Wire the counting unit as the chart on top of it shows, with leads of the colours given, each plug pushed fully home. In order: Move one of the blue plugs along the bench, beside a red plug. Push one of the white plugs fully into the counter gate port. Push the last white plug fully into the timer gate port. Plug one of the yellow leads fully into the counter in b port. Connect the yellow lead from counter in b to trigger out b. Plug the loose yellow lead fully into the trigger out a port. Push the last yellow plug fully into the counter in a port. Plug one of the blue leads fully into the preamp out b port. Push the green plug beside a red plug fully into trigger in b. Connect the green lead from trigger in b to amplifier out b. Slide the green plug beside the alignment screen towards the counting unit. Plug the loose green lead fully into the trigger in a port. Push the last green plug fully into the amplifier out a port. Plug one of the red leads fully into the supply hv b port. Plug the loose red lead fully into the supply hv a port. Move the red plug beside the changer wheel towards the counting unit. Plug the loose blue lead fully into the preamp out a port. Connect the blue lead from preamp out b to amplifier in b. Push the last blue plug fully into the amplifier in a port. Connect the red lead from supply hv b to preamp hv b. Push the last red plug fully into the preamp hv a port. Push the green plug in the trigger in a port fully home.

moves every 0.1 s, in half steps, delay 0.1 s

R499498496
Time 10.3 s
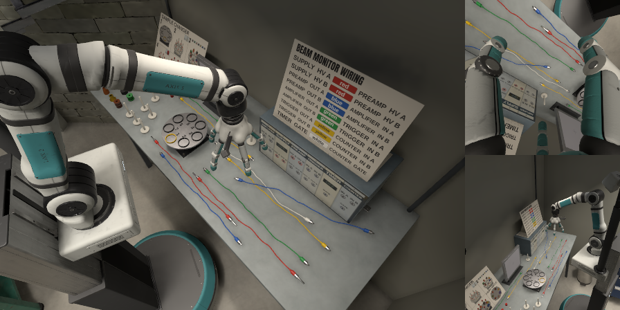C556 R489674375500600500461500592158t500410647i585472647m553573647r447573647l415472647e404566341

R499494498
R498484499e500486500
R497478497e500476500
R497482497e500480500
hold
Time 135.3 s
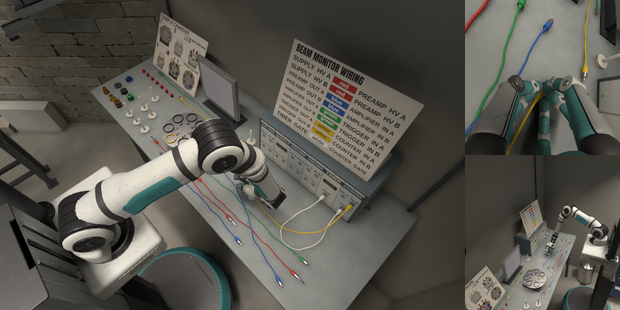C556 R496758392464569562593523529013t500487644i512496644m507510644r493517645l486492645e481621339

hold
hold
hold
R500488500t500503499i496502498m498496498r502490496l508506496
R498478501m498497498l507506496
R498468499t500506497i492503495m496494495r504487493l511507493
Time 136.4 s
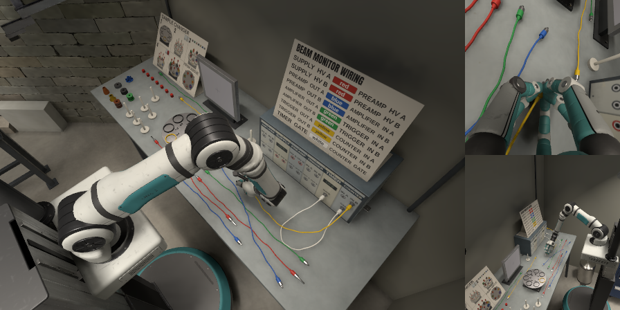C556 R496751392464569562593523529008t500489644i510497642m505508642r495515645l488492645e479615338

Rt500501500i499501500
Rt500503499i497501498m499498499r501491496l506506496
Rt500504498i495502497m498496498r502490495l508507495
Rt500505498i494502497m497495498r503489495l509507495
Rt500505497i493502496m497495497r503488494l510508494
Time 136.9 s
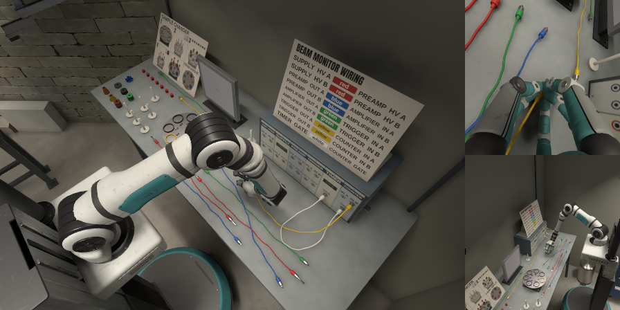C556 R496751392464569562593523529009t500489645i511496644m505508643r494516645l488492645e479615338

Rt500506496i492503495m497494496r504487493l511508493
Rt500507496i491503494m496493495r505486492l512508492
R498496499499502498500t500503499i496502498m499497499r502490496l508507496
R499486496500510500500t500501500i498501499m501499500r500492497l505506497
R502472493500518500500
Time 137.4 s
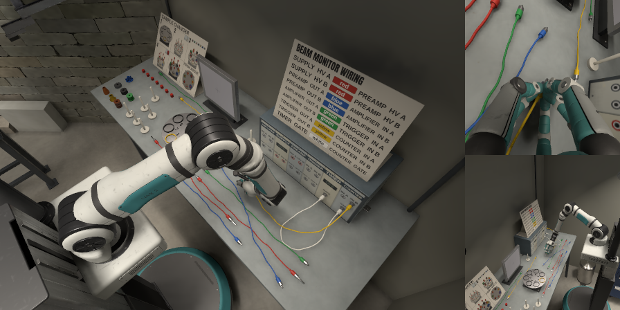C556 R496751392464570562593522528007t500490644i510497643m504507642r495515645l488492645e479614338

R509464489498526501500t500503498i497501498m499498499r501490496l507506496
R515462485498532501500i495502497m498497498r502489495l508507495
R519466480498534501500t500505498i494502497m498496498r503488495l509507495
R526470476498536499500t500505497i493502496m497495497r503487494l510508493
R535474476498536499500t500506497i492503496m497494497r504487494l511508493
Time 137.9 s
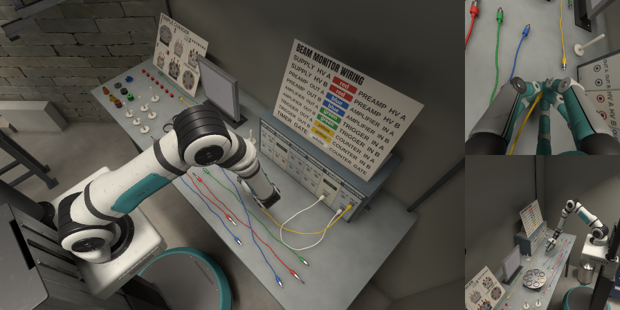C556 R499743389481570568597523504008t500489645i510497644m505508643r494516646l488492646e475604334

R538478474498534499500t500507496i491503495m496493496r505485492l513508492
R544482473498534499500t500504498i494502497m498496498r503488495l509507495
R548484472498534499500t500501500i497501499m500499500r500491497l506506497
R550490471498534499500
R554494470498536499500t500503499i496502498m499498499r501490496l507507496
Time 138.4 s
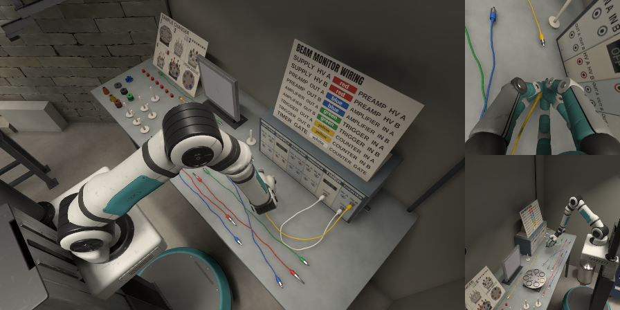C556 R512737383504572569593522471007t500490645i510496644m504507643r495515646l488492646e473598329

R560496468498536499500t500505498i494502497m498496498r503489495l509507495
R562498468498534499500t500506497i492503496m497495497r503487494l511508494
R564504469498534499500t500507496i491503495m496494496r504486493l512508493
R567506473498536499500i490503494m496493495r505485492l513509491
R567510479498536499500t500507496m496493496l513508492
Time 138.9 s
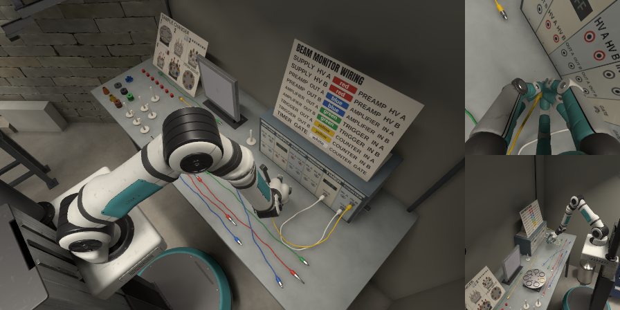C556 R529737374527573562579520442007t500490645i510497645m504507643r495515646l488492647e473598326

R568512483498536499500t500503499i496501498m500498499r501490496l507507496
R569514493500536500500
R567516502500534500500t500503498
R555516511500528500500t500505497i494502497m498496498r503489495l509507494
R538512518500522500500i493503496m497495497r503488494l511508493
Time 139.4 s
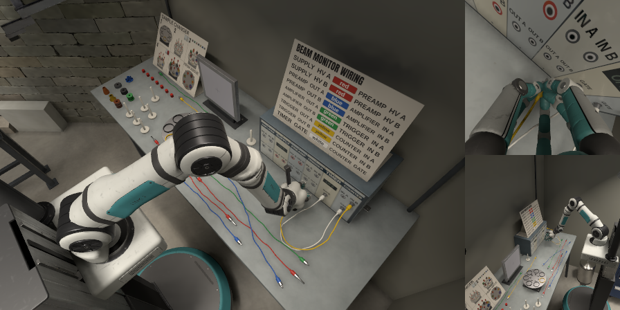C556 R549742370545574550556520419007t500490646i510496645m504507644r494515647l488492647e477604328

R518504513502514499500t500506496i491503495m497494496r504486493l512508492
R504500505t500507496i490503494m496493495r505485492l513508492
R498496501500500500500t500508496i489503494l514509491
Rt500504498i494502497m499497498r502489495l509507495
R499498498t500503499i496501498m499498499r502490496l508507496
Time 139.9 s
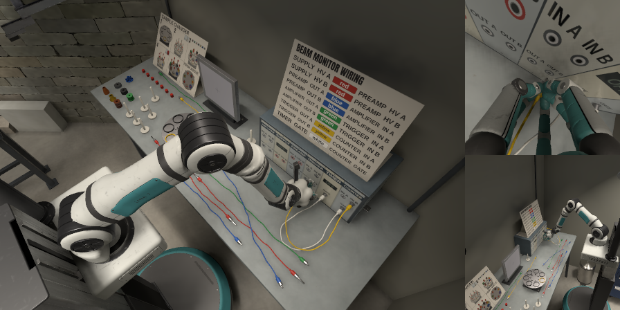C556 R554743373550574545546521414006t500491645i510497645m504507643r495515647l488492647e478607331

hold
R491494496499494498500t500504498i494502497m499496499r502489495l509507495
R476488490499484496500t500506497i492503496m497495497r504487494l511508493
R461484488499476496500t500507496i491503495m497494496r504486493l512508492
R448484494499470498500
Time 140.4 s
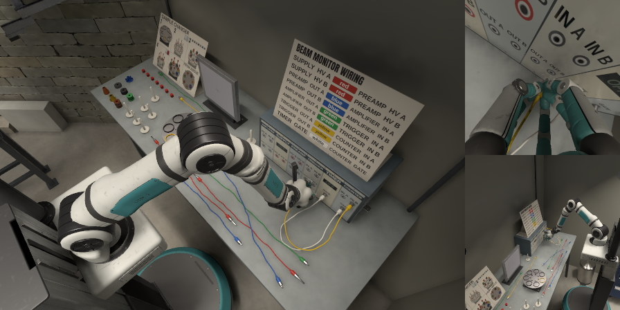C556 R552742372548574547552520417007t500490646i510497645m504507644r495515647l488492647e477605330

R439488505499466498500t500505497i492502496m498495497r503487494l511508493
R434494510500464500500t500504498i494502497m499497499r502489495l508507495
R432498515501464502500
R433502519501466502500l509507495
R432504524502466501500t500505497i493502496m498496497r503488494l510507494
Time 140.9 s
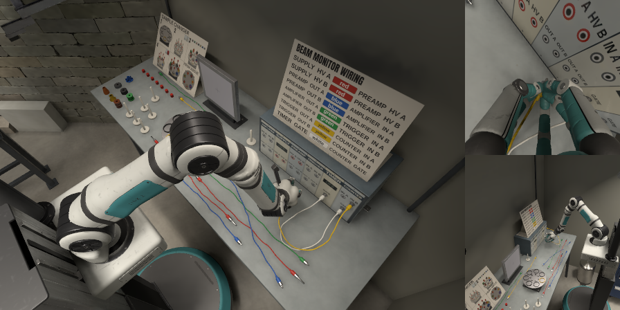C556 R536740374532574560575519436006t500490646i510497646m504507644r495515647l488492647e475601327

R432504526503466503500i492502495m498495497r503487494
R432508526503466503500
R435508527503464503500t500504498i494502497m499497499r503489495l509507495
R439510526503464503500r502489495
R443510525503466503500i493502496m499496498r503488494l510507494
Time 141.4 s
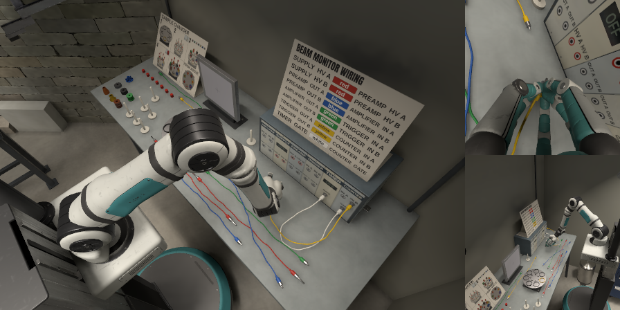C556 R517742381510573568591521464006t500491646i510497645m503506644r495515647l488492647e475602329

R446512524503466503500t500505497m498496497
R450516523502466501500i492503495l511508493
R456518521502466501500i493502496m499497498r503488495l509507494
R462518519502466501500t500504498i494502497r502489495
R465518516504466501500
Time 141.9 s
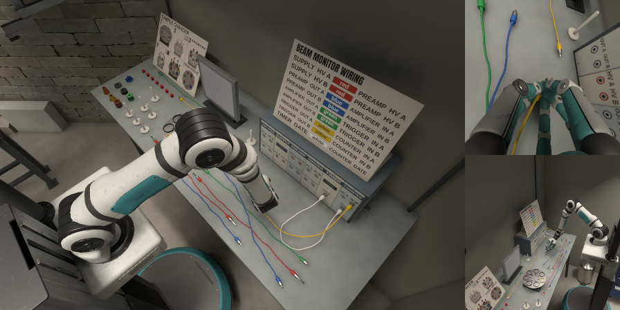C556 R503746388486571569597523495006t500491646i510497645m503506644r495515647l488492647e477606334

R473520514504466499500t500505498i493502496m498496498r503487494l510507494
R484520509504468499500t500505497i492502496
R491518507502472499500
R497516503502482499500t500505497
R498520501m498496497
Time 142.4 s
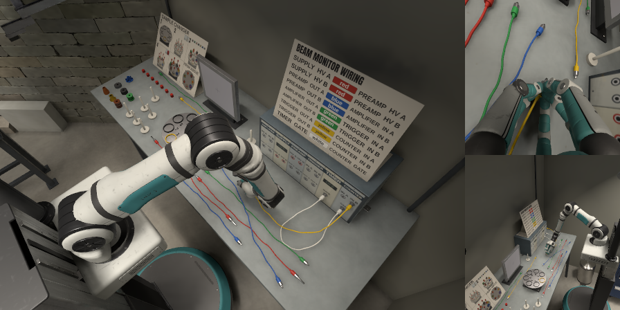C556 R496752392466569563594523525006t500491646i510497646m503506644r495515647l488492647e480615338

R498520499500498500500
R498518499r504488494l511507494
R499512498t500503498i494502497m499498499r503490495l509506495
Rt500496500i501500499m504504501r499496497l501504497
Rt500490501i508497501m508510503r495501499l493501499
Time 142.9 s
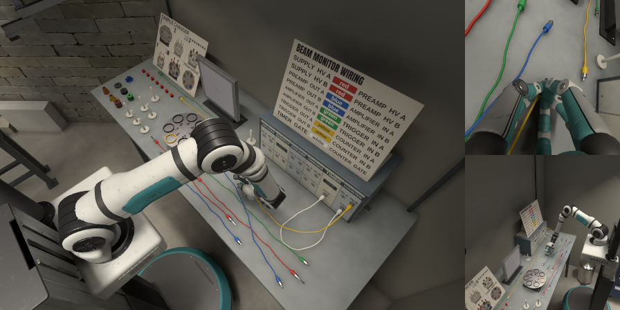C556 R496757392464569562593523529006t500490646i511497646m503506644r495515647l488492648e481620339

Rt500488500i510497500m509511502r494503499l491501499
Rt500491501i508497501r493502500l491501500
Rm504505501r494501499l493502499
Rr495500500l495502500
Rr495500500
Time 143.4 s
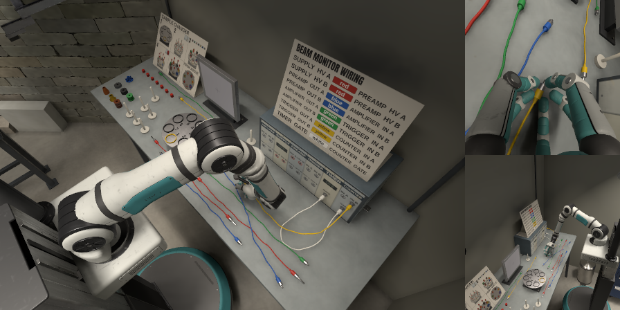C556 R496757392464569562593523529026t500479646i520493647m512517646r488518646l479492646e481620339

R498496499t500496500i504499500m503503501r494503501l494500501
R498494499t500493500i507498500m505506500r492506500l490499500
R499494498t500493500i507498500r492507500l489498500
R499496498r493507500
Rr495506501l493499501
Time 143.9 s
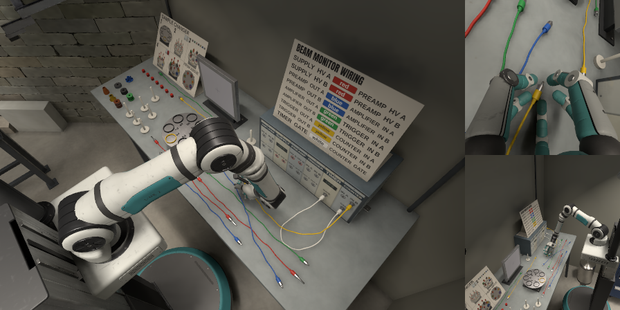C556 R496756392464569562593523529039t500472647i525492647m516522646r482522645l473492645e481619339

Rl495499502
Rr497504502
R499494498
R499480498r498504503l497499502
R504468484r500502502l499499502
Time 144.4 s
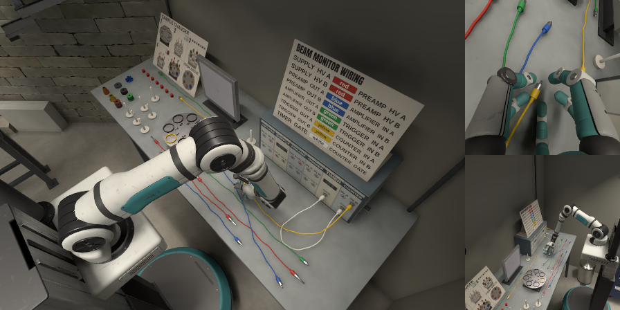C556 R496756392464569562593523529045t500471647i528491647m517524646r480525646l469491646e481618339

R515462452501502502500r503498500l504500500
R532466430r504496499l505501499
R550478427502504499500
R553494439
R547512453499498498500
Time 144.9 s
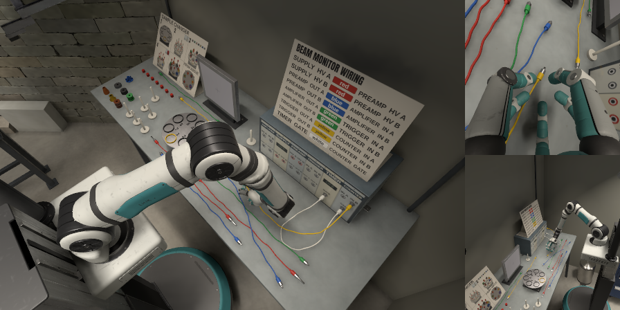C556 R503748380465569564594523527044t500471647i528491647m517524646r482525647l471491647e481613329

R533518470498494499500l501500500
R515510487
hold
hold
hold
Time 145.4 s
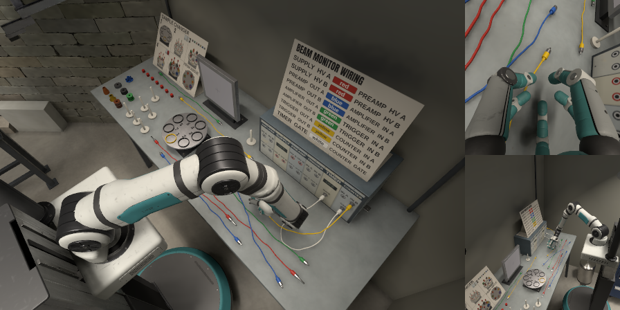C556 R510751373464569562593522529043t500471647i528491647m517524646r482524647l472491646e484618324

hold
hold
R498498501
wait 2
R486500516500502500500
R471502535
R464502541500502500500
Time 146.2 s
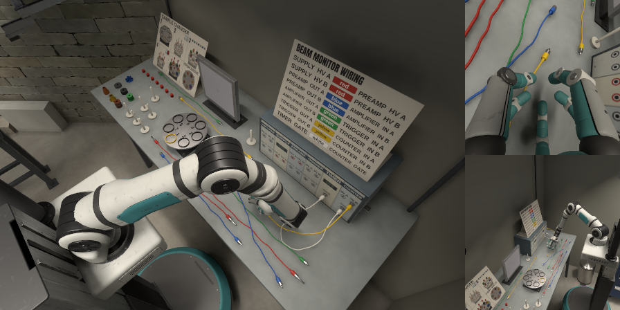C556 R509751374465569563593522528043t500471647i528491647m517524646r482524647l472491646e484617325

R465500539502504499500
R465500537
R463500538500502500500
R466500541500504500500
R467502538
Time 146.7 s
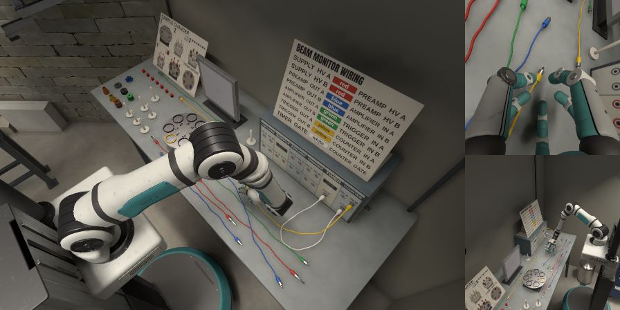C556 R500751385466569564594522526043t500471647i528491647m517524646r482524647l472491646e481615333

R477508527
R487516518
R495518510
R497516503
R498512499
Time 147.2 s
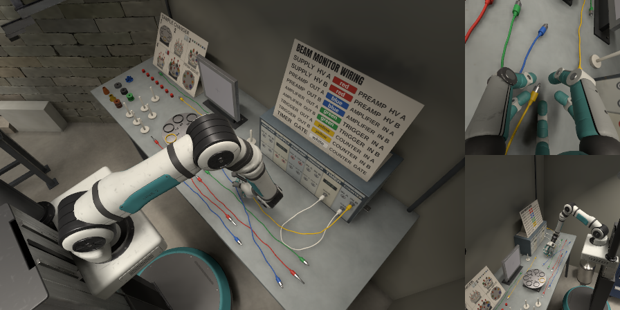C556 R495755393467569564594522525043t500471647i528491647m517524646r482524647l472491646e480617339

R498506499t500502500i498501500m499499500r501498500l501500500
R498504499t500506500i494502500m497496500r503496500l505501500
R498506499t500509500i491503500m495494500r504493500l507503500
R498506499t500511500i489503500m494492501r505492501l509504501
R500504500t500506500i494502500m496494500r502496501l503502501
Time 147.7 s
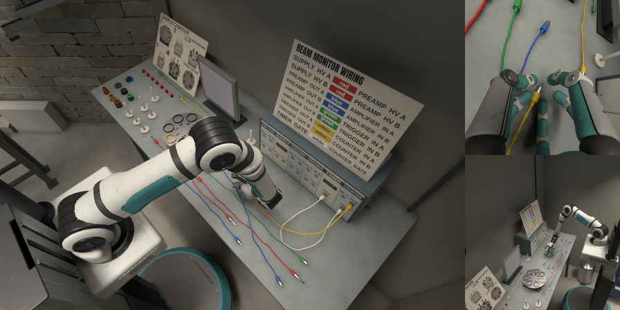C556 R495757393467569564594522525034t500476647i523492647m515521647r486520646l477492646e481619339

R500502500t500505499i495502499m497496499r502496500l504502500
Ri496501498m498497498r501496498l503503498
Rt500505498i493502497m496495497r503493497l506505497
Rt500504498i494502497
Rt500504498i494502497m496495497r503492496l507505496
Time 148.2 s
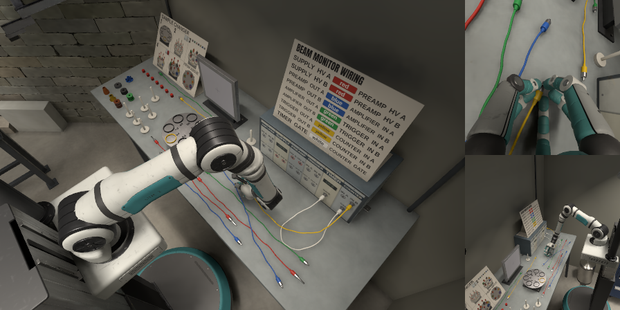C556 R495758393467569564594522525019t500484646i514495646m510514646r491516646l483492646e481619339

R498488499t500506497i491503495m495493496r505488494l511506494
R498476499t500504498i494502497m497495497r503490495l509506495
R499466498t500505498i493502496m496494496r504488494l510507494
R499460498t500505497i493502495m496494495r503488493l510508493
R499454498t500506497i492503495m495493495r504487493l511508493
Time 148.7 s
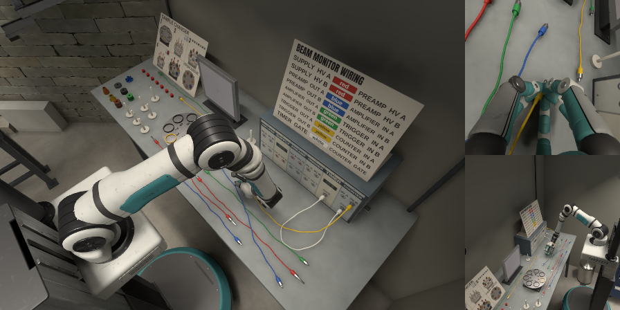C556 R495754393467569564594522525009t500489644i509497643m507509643r495514645l487491645e480616339

R500450500500502500500i492503495
R503454497500516500500
R510460493498530501500
R517468487498534501500
R526474480498536501500
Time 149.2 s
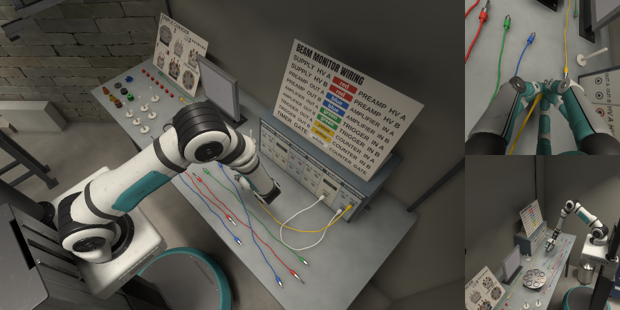C556 R496742393475570567597522513008t500490644i509497643m506509642r495514645l488491644e475604336

R534480474498536501500
R539484470498536501500
R545488468496536499500
R549490467496536499500
R555492466498536499500
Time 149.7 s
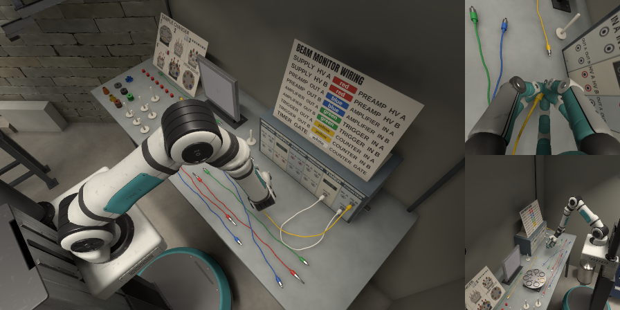C556 R507737386498572570595523479008t500490644i509497643m506509642r495514645l488491644e472597331

R558494463498536499500
R560496464498536499500
R561498466498536499500
R566504469498538499500
R571508471498538499500
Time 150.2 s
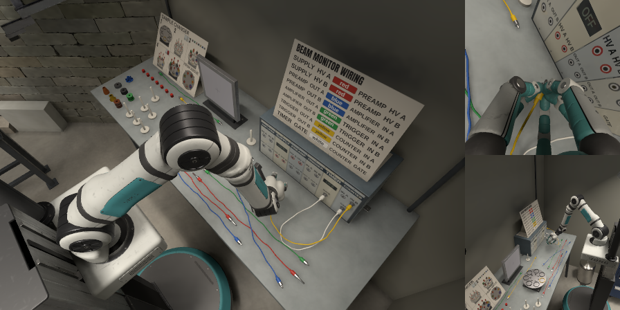C556 R524736376521573565583521448008t500490644i509497643m506509642r495514645l488491644e472596326

R573510477498536499500
R574512483498536499500
R575516493499536498500
R572516504500536500500
R556516513500530500500
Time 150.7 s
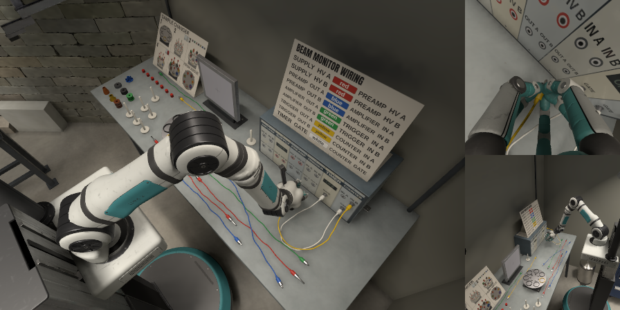C556 R545740371542574553560521423008t500490644i509497643m506509642r495514645l488491644e476602327

R537512519500520500500
R516504514500510500500
hold
R498498501
hold
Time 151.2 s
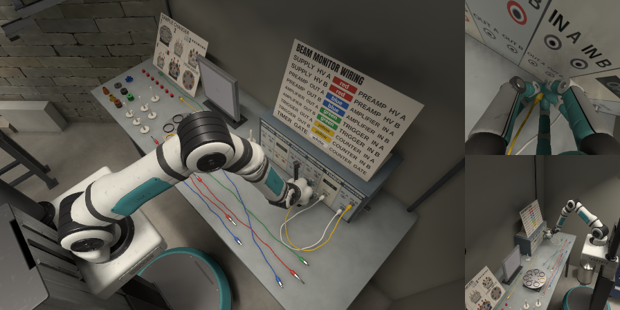C556 R554743373549574545547521414008t500490644i509497643m506509642r495514645l488491644e477606331

hold
hold
R507500504500502500500
R512500507498502501500
R512500507
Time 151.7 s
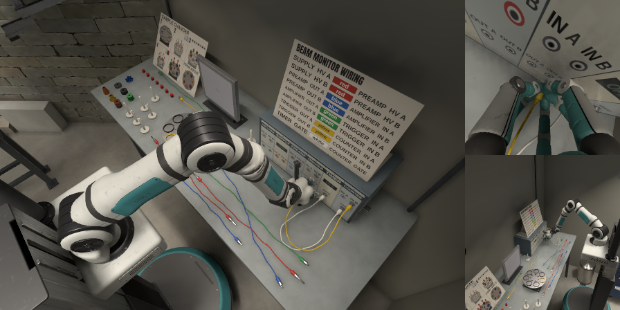C556 R556743374550575544546521414008t500490644i509497643m506509642r495514645l488491644e478607332

R507498504
R503498503
R504498505
R505496505
R505496505
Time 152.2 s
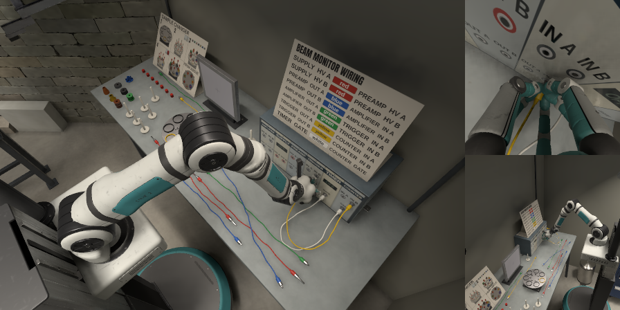C556 R557743376549575544546520414008t500490644i509497643m506509642r495514645l488491644e478608333

hold
hold
hold
R498500501511500488500t500503498i494502497m497495497r503490495l509507495
R495502497523500477500t500495500i503499500m502502500r498497498l500504498
R494502493525500472500t500487502i513496503m508510503r492505501l491501501
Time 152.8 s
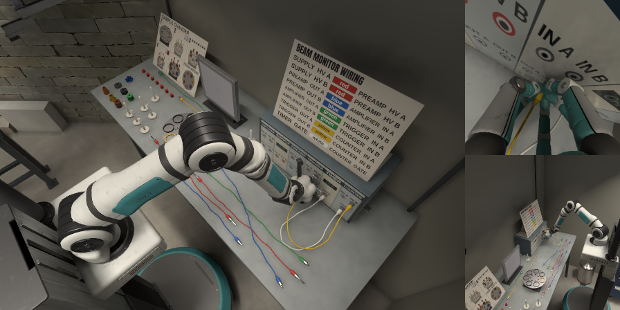C556 R557743376552572546547522414008t500490644i509497643m506509642r495514645l488491644e478609333

R494500493525500472500t500485503i516495504m509512504r491507502l488500502
R494502493525500472500r490507502l488500502
R491504492525500472500i508497502r491505502l489501502
R492506494523500473500r496502501l496501501
R493510496522500475500r499500500
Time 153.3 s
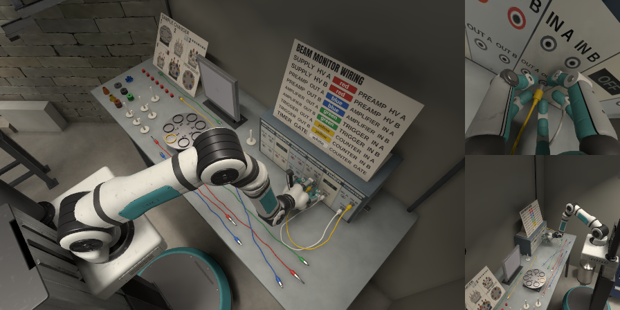C556 R557743375568541561554528421037t500474647i524492647m515521646r483522647l473492647e485622330

R494514493516500483500r502499500l502500500
R494514493
hold
hold
hold
